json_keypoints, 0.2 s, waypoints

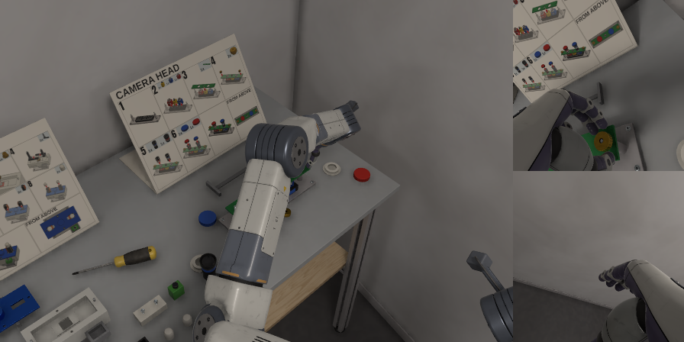R 519 42 274, 0 0 -100, 100 0 0, 96, tips 15 -12 123, 21 106 124, 4 106 125, -13 107 122, -28 104 102. L 411 739 81, 1 0 -100, 64 -77 0, 30, tips 15 -24 124, 24 -69 125, 7 -69 125, -10 -40 66, -22 -39 59. Base. Camera -17 -206 1097, 21 67 -72, 95 -30 0
{"right": {"points": [519.4, 41.6, 394.3, 461.4, 41.7, 274.3, 577.4, 41.5, 274.3], "thumb": [15.0, -11.9, 123.1], "index": [21.1, 105.6, 124.2], "middle": [4.0, 106.2, 125.3], "ring": [-12.5, 106.7, 121.6], "little": [-28.1, 104.4, 102.2]}, "left": {"points": [410.1, 738.2, 200.9, 426.7, 719.6, 80.9, 394.9, 757.8, 80.9], "thumb": [14.9, -24.4, 124.2], "index": [24.1, -69.0, 125.0], "middle": [6.6, -69.2, 124.9], "ring": [-9.8, -40.3, 66.1], "little": [-21.6, -39.1, 59.1]}, "base": [0.0, 0.0, 0.000]}

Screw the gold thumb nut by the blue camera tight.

{"right": {"points": [519.3, 42.0, 394.3, 461.2, 42.1, 274.3, 577.2, 42.0, 274.3]}, "left": {"points": [409.1, 738.9, 200.2, 431.2, 726.7, 80.3, 387.6, 750.6, 80.2], "thumb": [15.2, -24.1, 124.0], "index": [24.0, -68.5, 125.0], "ring": [-9.8, -40.3, 66.2], "little": [-21.3, -39.2, 59.0]}, "base": [-0.1, -0.1, 0.000]}
